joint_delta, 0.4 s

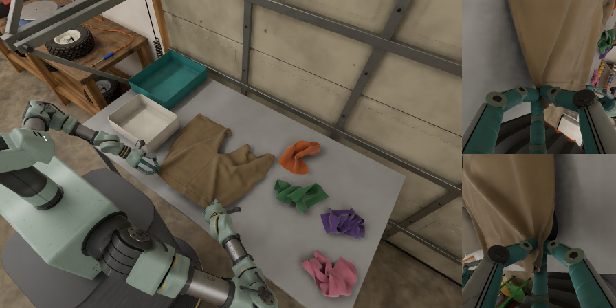R joints 30 63 -72 125 -151 42 33, 373 -180 883, 37 53 -76, -80 -24 -55, 1, tips 0 -10 148, 4 5 148, -5 6 147. L joints 55 63 -105 115 -129 9 27, 376 162 878, 29 -71 -64, 70 -29 65, 1, tips 0 10 145, 5 -6 143, -5 -6 143. Torso joints 487. Base. Camera 65 -508 1959, 45 33 -83, 58 -81 0

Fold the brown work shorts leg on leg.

R487502484503493505479507t500516492i483488487m517487488 L473495491492481498477499t500490495i493507495m507507494 B500500500
